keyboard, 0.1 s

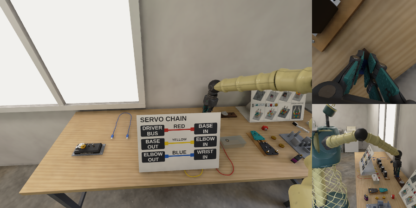R 386 628 725, -1 100 2, -50 -2 87, 12. Base. Head -6 37. Camera 1493, 0 60 80, 100 0 0

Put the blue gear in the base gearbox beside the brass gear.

> r3 x4
